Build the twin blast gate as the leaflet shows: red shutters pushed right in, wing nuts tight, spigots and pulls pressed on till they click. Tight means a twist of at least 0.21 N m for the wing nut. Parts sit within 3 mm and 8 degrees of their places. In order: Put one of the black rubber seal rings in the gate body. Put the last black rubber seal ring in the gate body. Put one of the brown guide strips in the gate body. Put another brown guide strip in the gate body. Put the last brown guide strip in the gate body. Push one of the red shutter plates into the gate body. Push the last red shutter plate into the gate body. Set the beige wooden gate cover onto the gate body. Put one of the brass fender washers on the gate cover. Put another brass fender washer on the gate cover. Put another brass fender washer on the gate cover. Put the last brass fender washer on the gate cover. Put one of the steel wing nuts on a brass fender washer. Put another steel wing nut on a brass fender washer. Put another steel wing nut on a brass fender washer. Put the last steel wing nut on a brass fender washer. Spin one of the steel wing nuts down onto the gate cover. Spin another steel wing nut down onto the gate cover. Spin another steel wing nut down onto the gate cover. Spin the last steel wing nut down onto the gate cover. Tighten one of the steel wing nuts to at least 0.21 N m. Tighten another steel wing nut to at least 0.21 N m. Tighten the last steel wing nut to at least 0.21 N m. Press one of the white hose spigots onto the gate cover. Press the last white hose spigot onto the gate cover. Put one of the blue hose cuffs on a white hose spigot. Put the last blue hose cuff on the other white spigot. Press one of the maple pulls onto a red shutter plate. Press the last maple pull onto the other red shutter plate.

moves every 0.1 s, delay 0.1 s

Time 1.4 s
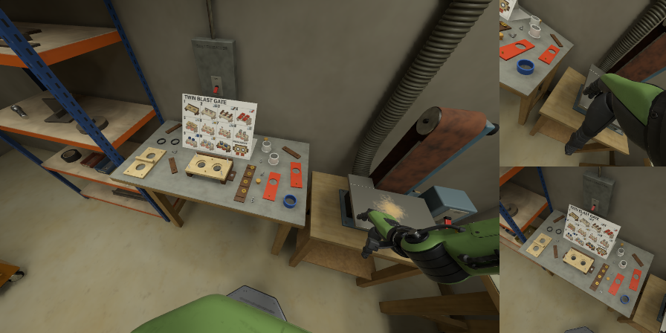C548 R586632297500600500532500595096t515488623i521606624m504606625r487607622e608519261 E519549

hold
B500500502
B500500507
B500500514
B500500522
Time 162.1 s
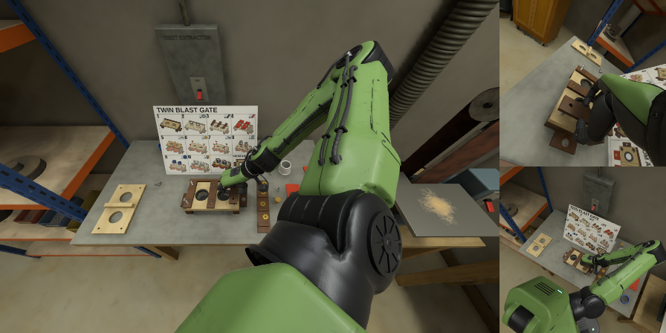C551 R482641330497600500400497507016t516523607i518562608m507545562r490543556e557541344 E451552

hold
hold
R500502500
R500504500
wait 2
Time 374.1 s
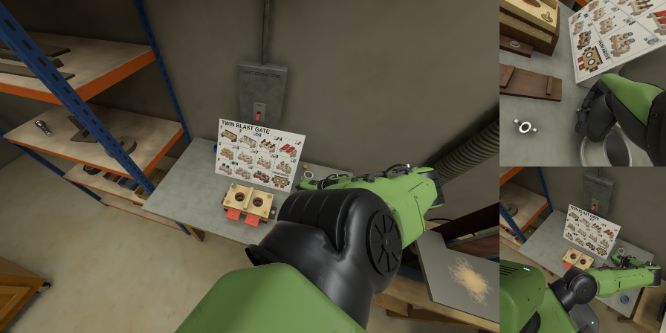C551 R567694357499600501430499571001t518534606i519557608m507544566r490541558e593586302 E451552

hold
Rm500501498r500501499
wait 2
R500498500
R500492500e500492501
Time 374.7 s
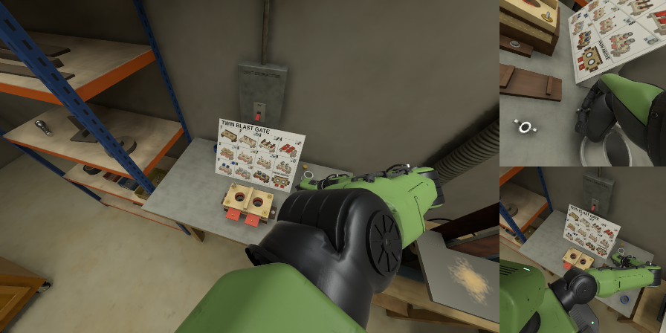C551 R567694357499600501430499571002t518534606i519557608m507545563r490542557e593586302 E451552

R500484500e500483501
R500477499e500477502
R499474499e500474502
R499476499e500476501
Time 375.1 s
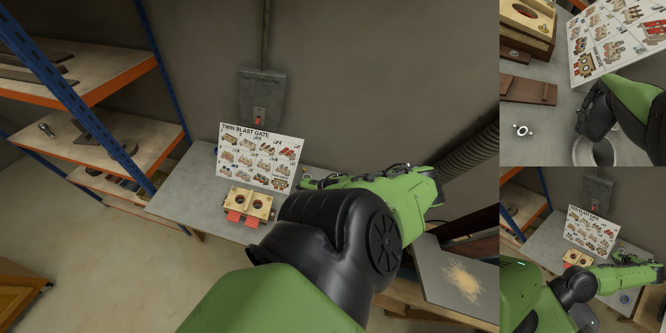C551 R567694357499600501430499571002t518534606i519557608m507545563r490542557e593587302 E451552

R500482499500500500500e500483499
hold
hold
hold
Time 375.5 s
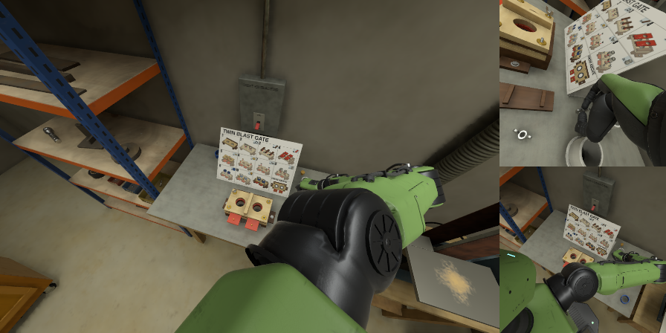C551 R567694357499600501430499571002t518534606i519557608m507545563r490542557e593585302 E451552

hold
hold
R495497500500498500500
R490494500500497500500
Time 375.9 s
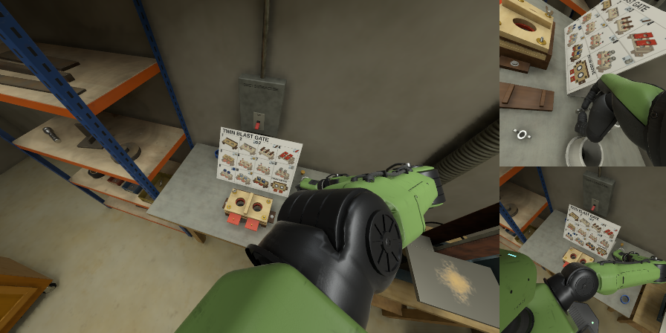C551 R567694357499600500429499571002t518534606i519557608m507545563r490542557e593586302 E451552

R484492500500495500500
R480491499500493501500
R477489498500492501500
R476489497499492501500
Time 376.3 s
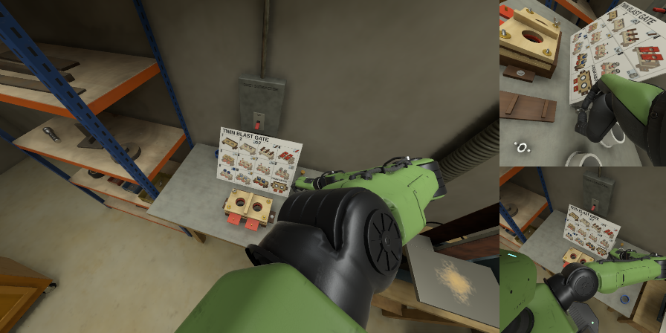C551 R560691357499600500424499565002t518534606i519557608m507545563r490542557e593583305 E451552

R476489495499492501500
R477489494499491500500
R477488496500491500500
R476487498500492500500
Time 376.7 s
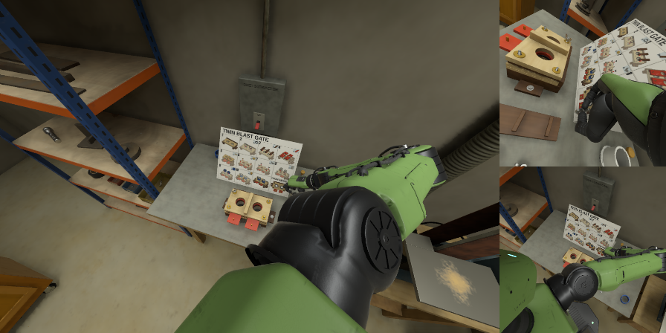C551 R549686355498600499416499554002t518534606i519557608m507545563r490542557e592578310 E451552

R475487499500492500500t500503499i501494497m500500499r500501499
R474487498500492500500
R474487498499492500500
R474486499499492500500i501496497
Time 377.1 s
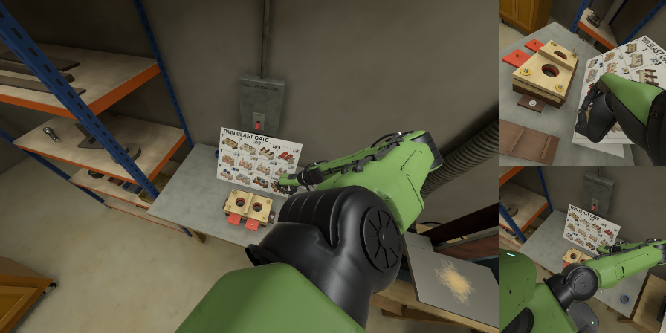C551 R539681354498600499410499544002t518534607i518556608m507545563r490543556e589573316 E451552

R474486500500493500500t500502499i501497498m500500502r500499501
R475486500500494500500t500501499m500500503r500499503
R476486498500494500500m500499504
R475486496500493500500i500498498r500499503
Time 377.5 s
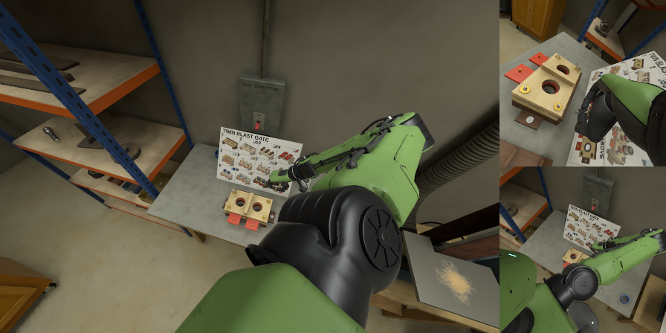C551 R528675354499600498406500535002t518534607i519556608m507545565r490542557e584567324 E451552

R476486497501494500500
R477486499501494501500
R478486499500494501500
R478487498500495500500
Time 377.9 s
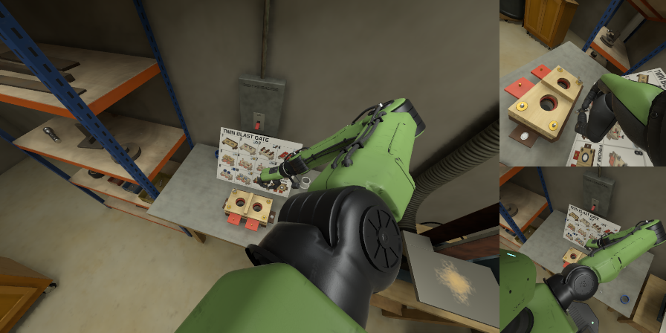C551 R517669353499600499403499525001t518534607i519557607m507544567r490541560e580562329 E451552

R477486497500495500500
R476485497500495500500m500500501r500500501
R476484496500496500500
R477484495500496500500
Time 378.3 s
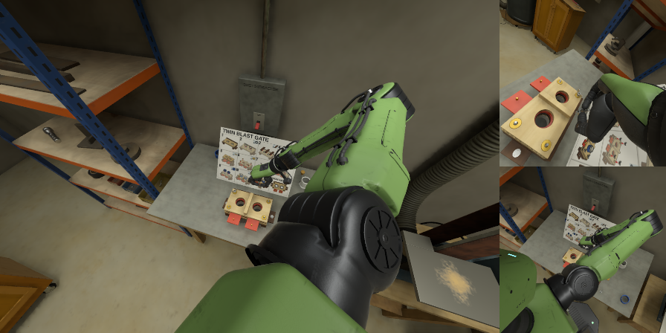C551 R508663352499600499402500518001t518534607i519557607m507544567r490541560e573557335 E451552

R477484494501496500500
R477483494501496500500
R478483495500496500500
R479483496500497500500
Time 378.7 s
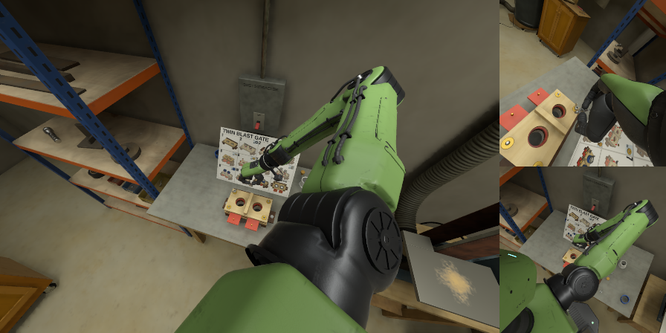C551 R498656350500600500401500513001t518534607i519557607m507544567r490541560e566551340 E451552

R479482494500497500500
R479482492500497501500
R480482491500497501500
R481482491500498500500
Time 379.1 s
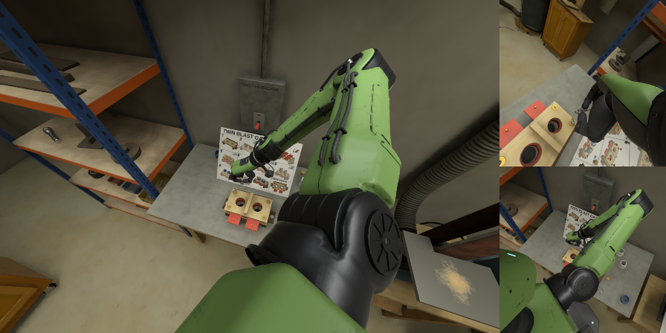C551 R490649348500600500400500508001t518534607i519557607m507544567r490541560e559544343 E451552

R481481492500498500500
R481481492500498500500
R481481492500498500500
R482481491500498500500
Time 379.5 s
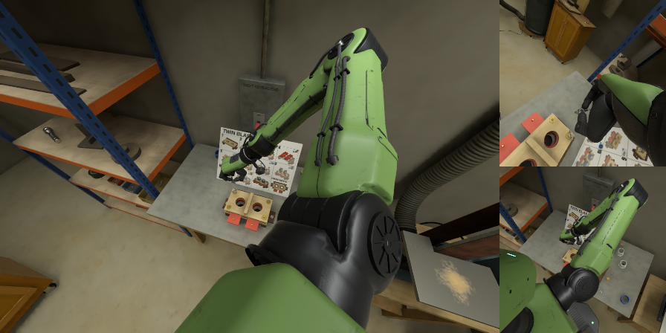C551 R481640344500600500400500505001t518534607i519557607m507544567r490541560e551536345 E451552

R485482490500498500500
R487483490
R491487493
R493490496500499500500t500502499i500498500
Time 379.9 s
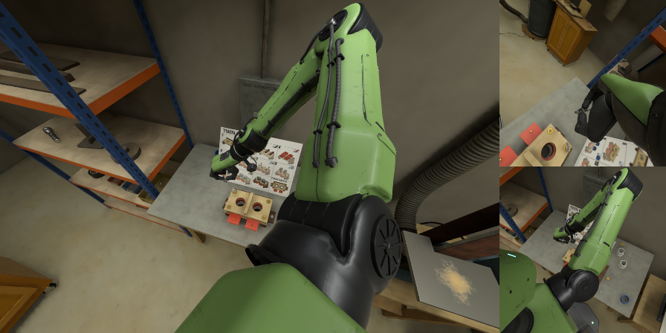C551 R475634340500600500400500503001t518534607i519557607m507544567r490541560e544528345 E451552

hold
R499498499
Rt500503498i501497499
hold
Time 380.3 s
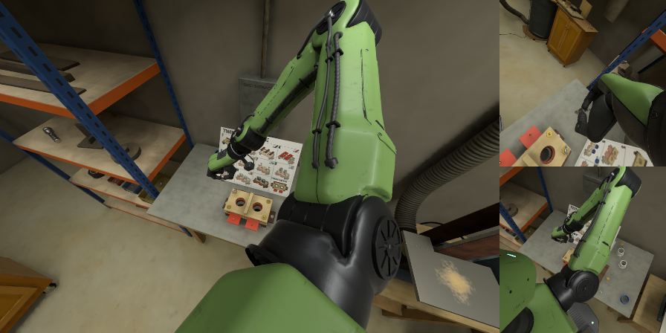C551 R473631339500600500400500502001t517534606i518557608m507544567r490541560e542525345 E451552

Rt500503499
hold
R500501500
R500505500e501505500
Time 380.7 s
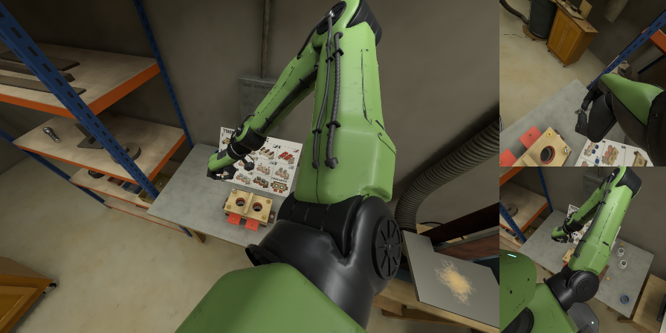C551 R473631339500600500400500502001t517534607i519557608m507544568r490541560e542525345 E451552

R500510500e501511500
R500515500e500516500
R500520500e500519500
R499525500e500523500
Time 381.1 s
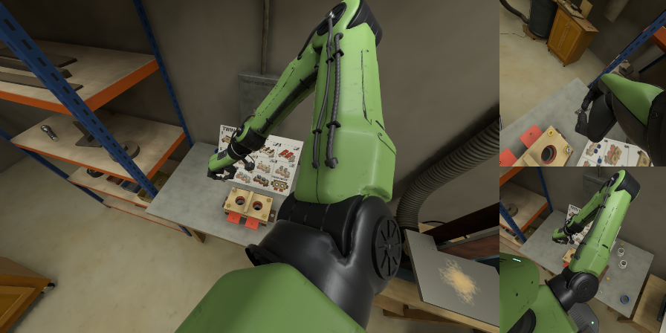C551 R473631339500600500400500502001t517534607i519557608m507544568r490541560e542525345 E451552

R499528500e500525501
R498527500e500524500
R498526499e500523500
R497524499e500522500
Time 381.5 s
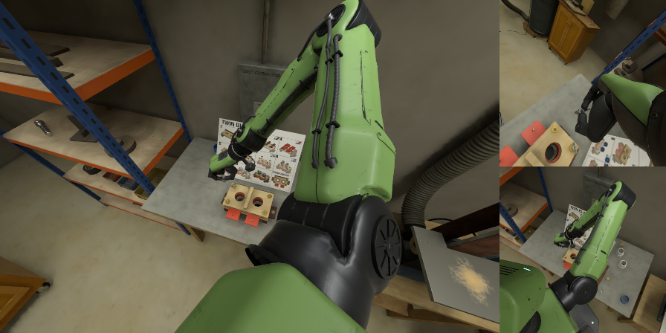C551 R474632339501600500400501502001t517534607i519557608m507544568r490541560e542525345 E451552

R497524499e500522500
R497525500e500523500
R497525500e500523500
R497525500e500523500
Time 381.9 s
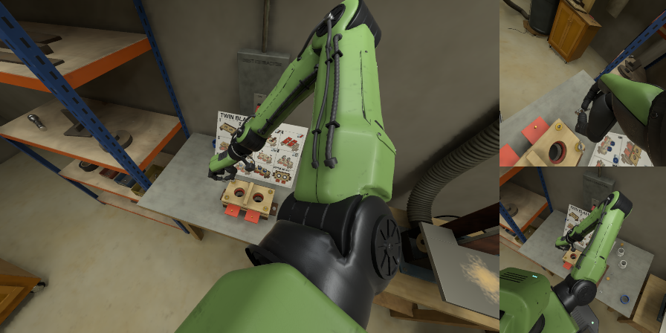C551 R474632339501600500400501502001t517534607i519557608m507544568r490541560e542526345 E451552

R497524500e500522500
R497525500e500523500
R497524499e500522500
R497524499e500523500
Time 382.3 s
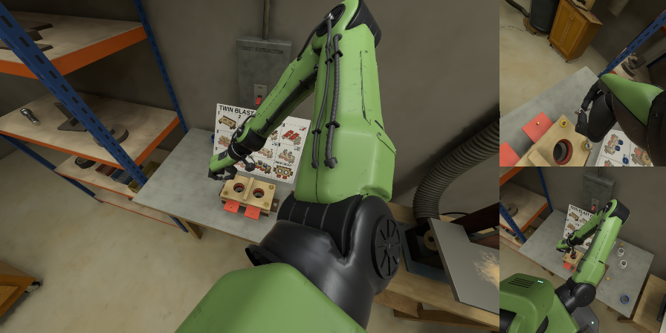C551 R474632339501600500400501502001t517534607i519557608m507544568r490541560e542525345 E451552

R497525500e500523500
R498525500e500523500
R497525499e500523500
R497523499e500522500
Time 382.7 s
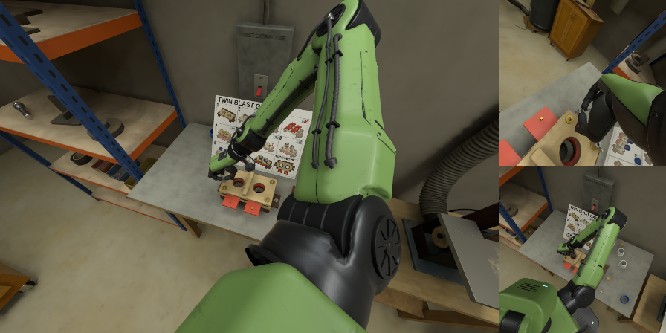C551 R474632339501600500400501502001t517534607i519557608m507544568r490541560e542525345 E451552

R497520500e500521499
R498515500e500517499
R499509500e500510500
hold
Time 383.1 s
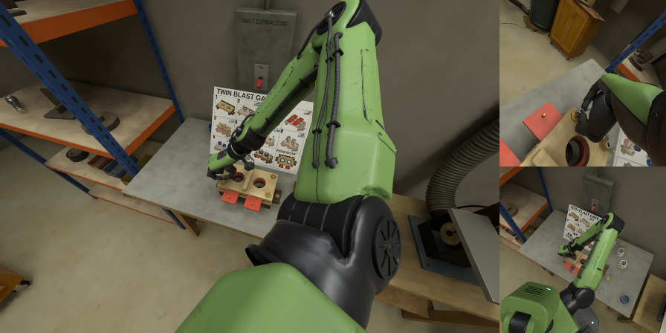C551 R473631339500600500400500502001t517534607i519557608m507544568r490541560e542525345 E451552

hold
hold
R500503500
R500507500e501508500
R500510500e501510500
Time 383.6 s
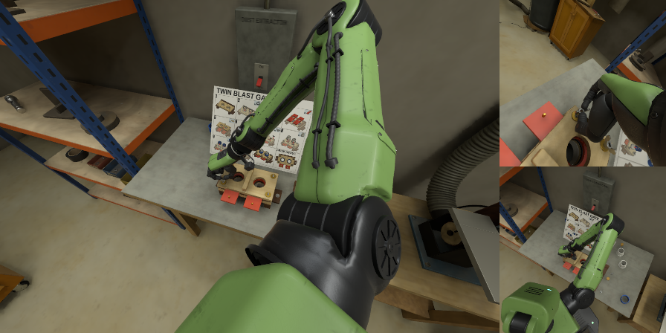C551 R473631339500600500400500502001t517534607i519557608m507544568r490541560e542525345 E451552

hold
R500502499
hold
Rt501503498
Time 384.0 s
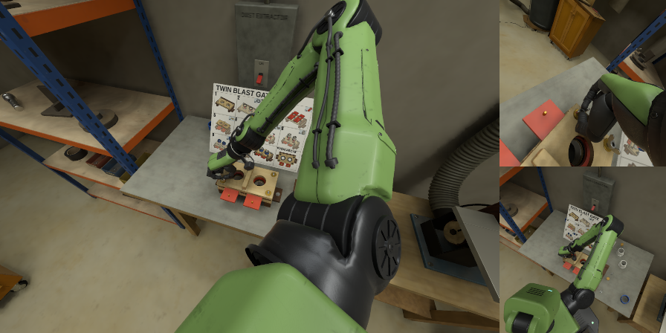C551 R473631339500600500400500502001t517534606i519557608m507544568r490541560e542525345 E451552

Rt501504498i500496499m500500499r500500499
Ri500495498r500500498
R501501499500503501500t501505498m500501498
R501501500501507502500m500501498r500501498
R501501500501509501500m500500497r500501498
R501501500501509501500m500500498r500501498
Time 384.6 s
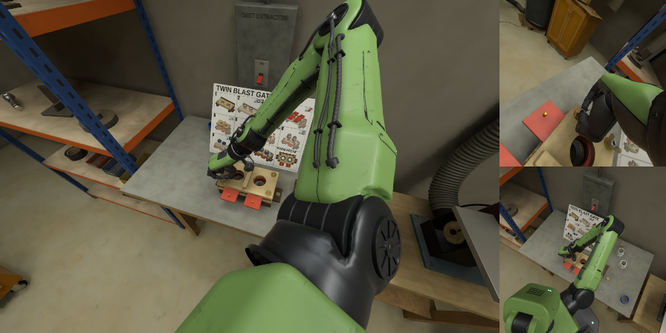C551 R473631339499600500400499505001t517534606i518557608m507544566r490541559e544526345 E451552

R501501499500509500500m500501498r500501498
R501501499500510500500
R501501499500510499500
R501501499499510499500
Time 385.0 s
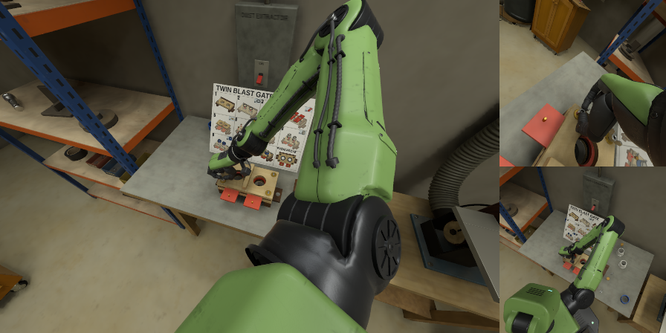C551 R473631339498600501402498520002t516534606i518557608m507545563r490543556e544526345 E451552

R501501499499509499500
R501501499499509500500
R501501500500509500500
R501501500500510500500
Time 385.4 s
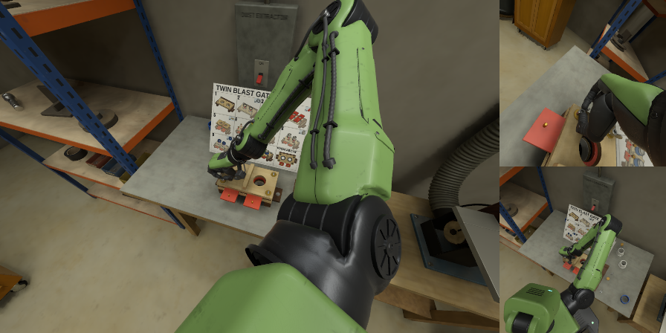C551 R473631339499600500406499534002t516534606i518557608m507545563r490543556e540525345 E451552

R501501500500510499500
R501501500500510500500
R501501500500510500500
R501501500500509500500
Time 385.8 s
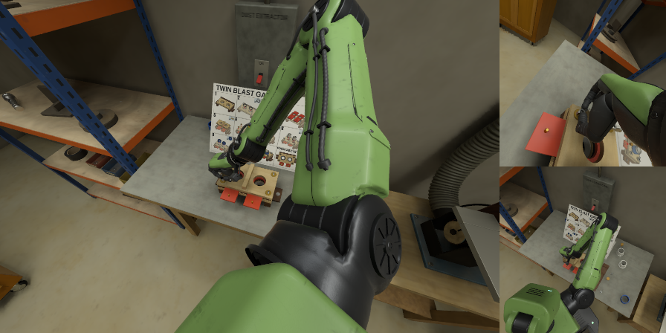C551 R474631340500600501412499547002t516534606i518557608m507545563r490543556e535523346 E451552

R501501500500509501500t503505498
R501500500500510501500
R501500500500510501500
R501501500501510501500
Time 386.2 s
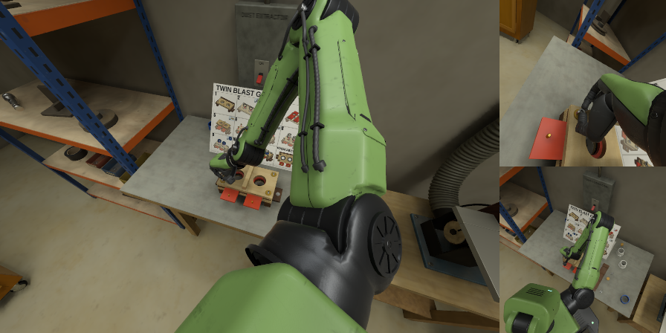C551 R474631340499600501418499557002t517534606i518557608m507545563r490543556e530522346 E451552

R501501499501510501500
R500501499500509502500
R500500499500509503500
R501500499500509503500
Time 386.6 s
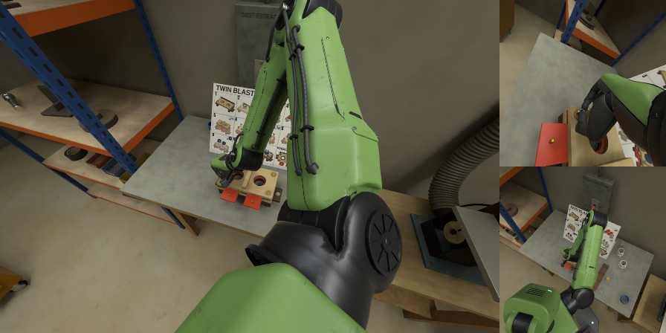C551 R474631340496600502428496569002t517534606i518557608m507545563r490543556e523521346 E451552

R500501499500507502500
hold
hold
Rt502504498
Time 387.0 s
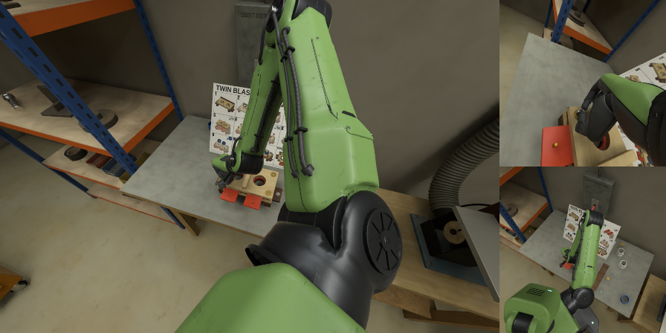C551 R474631339493600503435494576002t517534606i518557608m507545563r490543556e519521346 E451552

Rt501502499i500498499
Rt500499500i500501500
Rt500498500i500502500
R500500500t500496500i500503500
Rt500495500i499504500
Rt500493500i499509500m500499504r500499503
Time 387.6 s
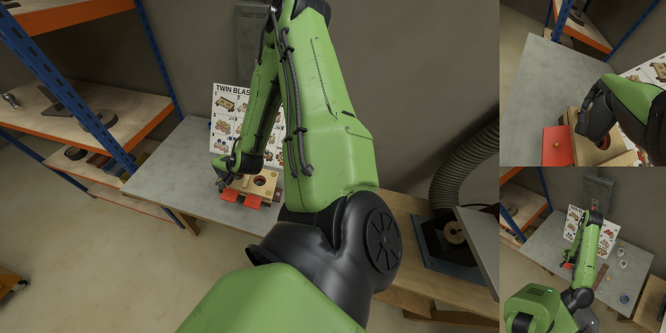C551 R474631339494600502435494576005t517532606i518559608m507545563r490543556e519521346 E451552

Rt500496501m500499506r500498506
Rr500497507
Rm500500506r500498506
Rm500499505r500499504
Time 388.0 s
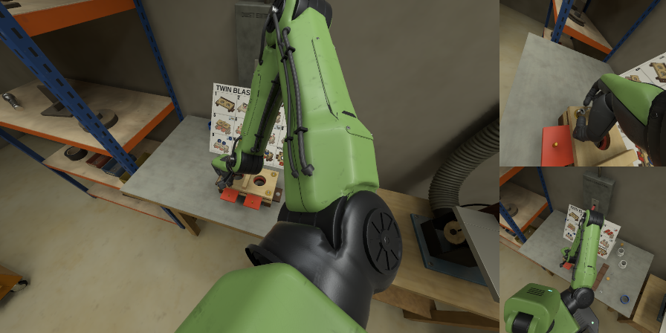C551 R474631339493600502435494576014t517526607i517567608m507544568r490541561e519521346 E451552

Rt500500499m500499505r500500503
hold
hold
hold
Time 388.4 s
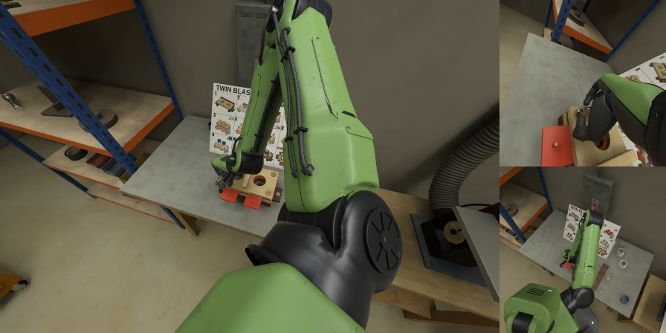C551 R474631339493600502435494576014t517526606i517568608m507543574r490540566e519521346 E451552

R500496500e498495500
R500489500e498489500
R500482500e499482500
R500476499e504479500
R500471500e509476500
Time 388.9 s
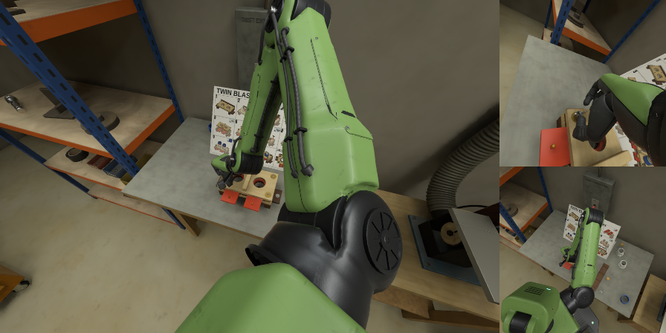C551 R474631339494600502435494576014t517526606i517568608m507543574r490540566e519521346 E451552

R500471500e509476500
R500473500e505477500
R500476500e500478500
R500477501e500478500
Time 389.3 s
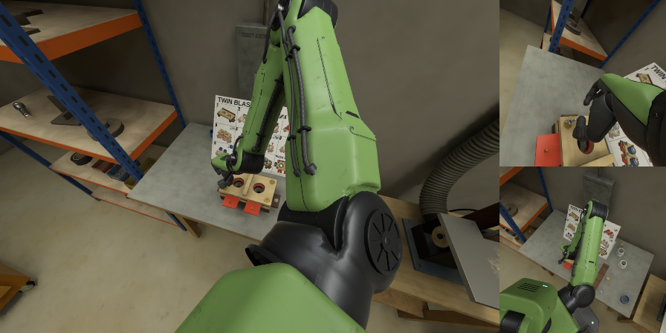C551 R474629339492600503434493575014t517526606i517568608m507543574r490540566e522521346 E451552

R500476501e500478500
R500476500e500477500
R500476500e499477500
R500476500e500477500
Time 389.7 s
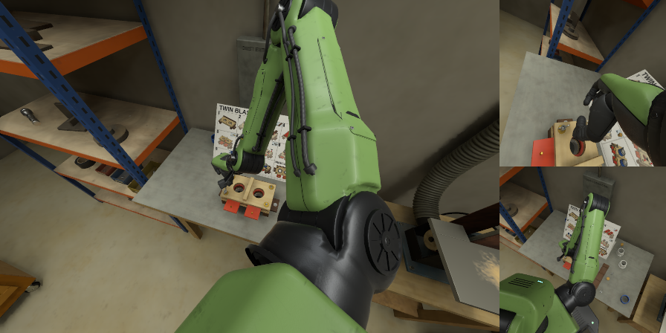C551 R474630339492600503435493575014t517526606i517568608m507543574r490540566e522521346 E451552

R500478500e498478500
R500481500e492478500
R500487500e491483500
hold
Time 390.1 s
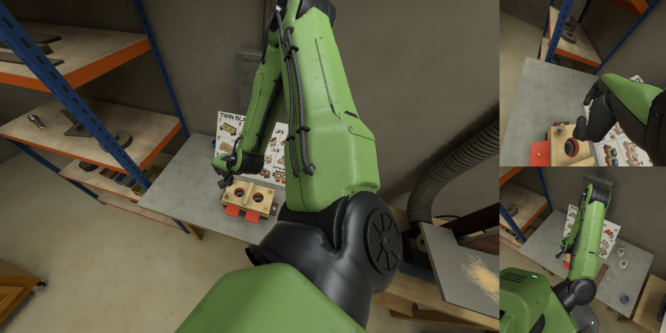C551 R474630339493600502435494575014t517526606i517568608m507543574r490540566e520521346 E451552

hold
hold
R500500500
hold
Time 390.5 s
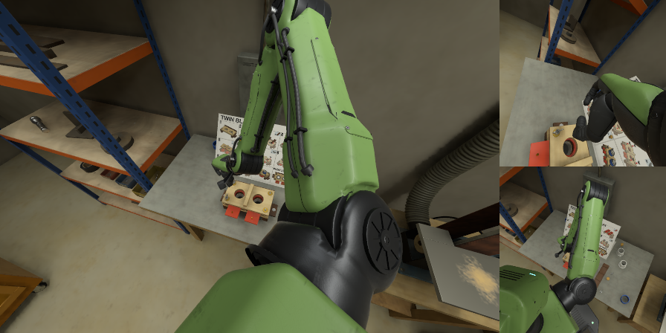C551 R474631339494600502435494576014t517526606i517568608m507543574r490540566e519521346 E451552

B500500499
B500500490
B500500475
B500500457
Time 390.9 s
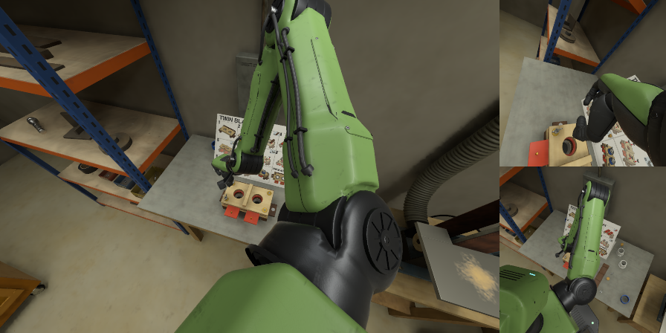C551 R474631339494600502435494576014t517527606i517568608m507543574r490540566e518521346 E451552

R502500500 B500500443
B500500435
R502499500 B500500433
B500500437
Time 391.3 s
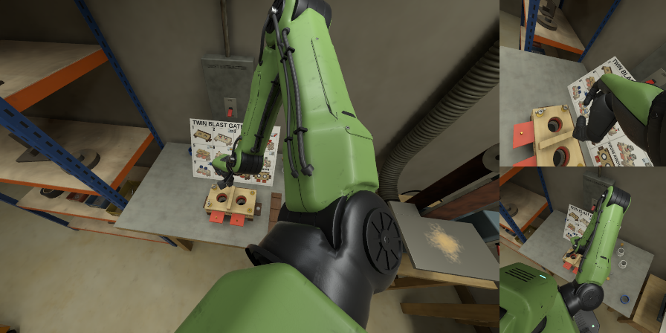C551 R474631339494600502435494576014t517527606i517568608m507543574r490540566e516522346 E451552

B500500447
R499500499 B500500460
R498500499 B500500478
hold
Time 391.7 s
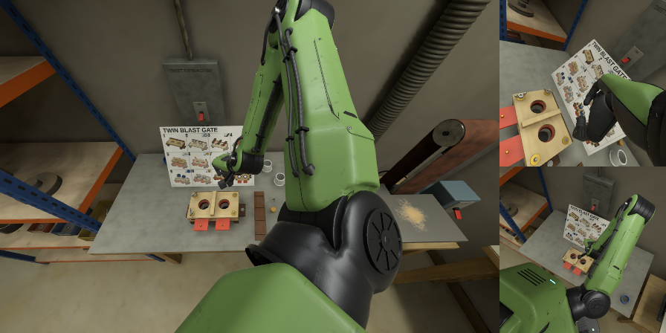C551 R474631339493600502435494576014t517526606i517568608m507543574r490540566e519522346 E451552

hold
R498500500
hold
hold
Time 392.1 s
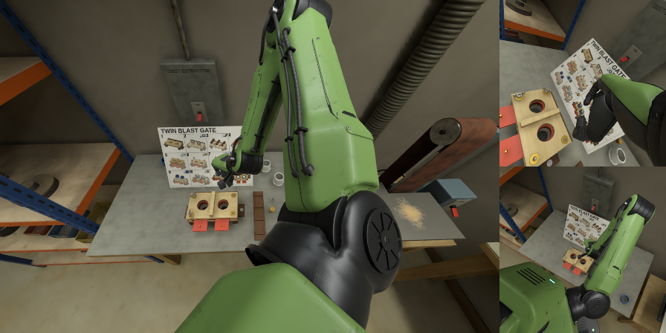C551 R474631339494600502435494576014t517527606i517568608m507543574r490540566e520521346 E451552

hold
R502502502
R505504505500499499500
R509507508499498499500
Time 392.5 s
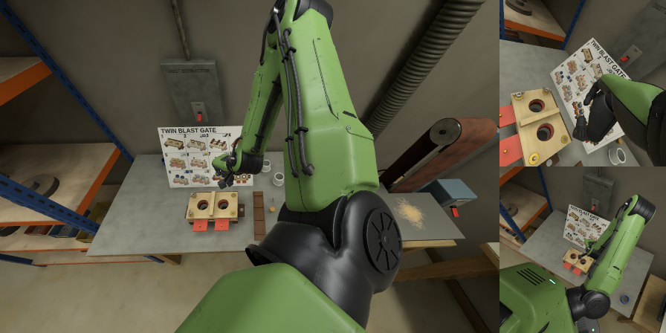C551 R474631340494600502435494576014t517527606i517568608m507543574r490540566e520522346 E451552

R512510511499497499500
R514512513499497498500
R515514514500496498500
R515516513499496499500
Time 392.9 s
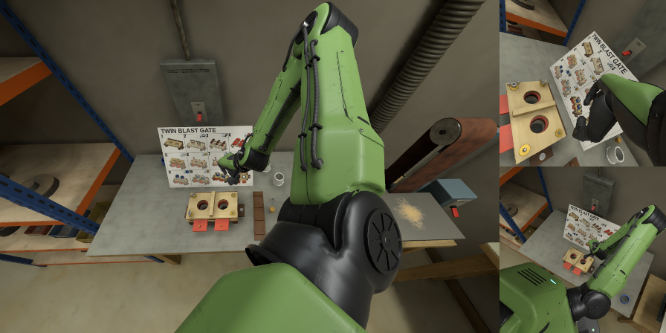C551 R480636345496600501431497573014t517527606i517568608m507543574r490540566e534528347 E451552

R517517512499495499500
R519518509499495499500
R520519508499495499500
R519519506500495499500
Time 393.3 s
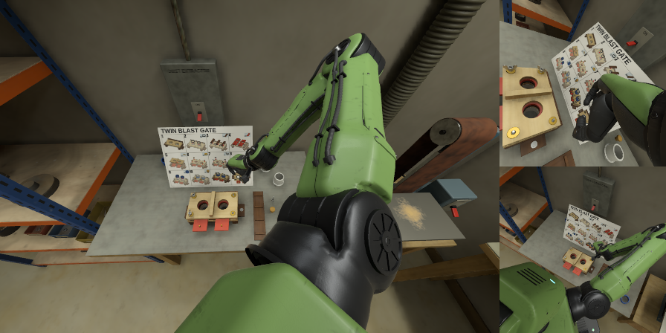C551 R487644349498600499426499567014t517527606i517568608m507543574r490540566e551538345 E451552

R518519505500494499500
R518519505500494499500
R519519505500494500500
R520520502499495500500
